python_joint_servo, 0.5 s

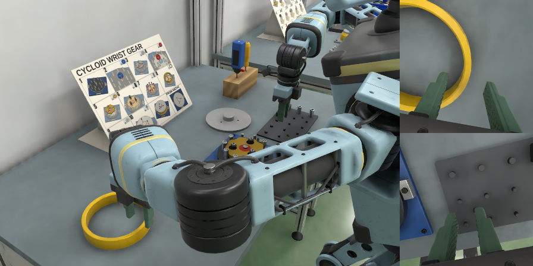R joints 124 43 -115 132 -93 72 -92, 347 -167 84, 0 0 -100, 0 -100 0, 24. L joints 120 70 -113 101 -90 75 -60, 459 431 66, 0 0 -100, -100 0 0, 47. Torso joints 455. Base. Camera 12 855 688, 46 -70 -54, -84 -54 0
right.servo_j([2.156, 0.747, -2.000, 2.305, -1.631, 1.255, -1.609])
right.gripper.move(0.024)
left.servo_j([2.092, 1.225, -1.973, 1.768, -1.567, 1.310, -1.041])
left.gripper.move(0.047)
torso.move(0.455)
base.move(0.000, 0.000, 0.000)

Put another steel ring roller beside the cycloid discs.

right.servo_j([2.201, 1.085, -2.074, 2.346, -1.662, 1.299, -1.899])
left.servo_j([2.089, 1.223, -1.975, 1.766, -1.568, 1.307, -1.041])
torso.move(0.456)
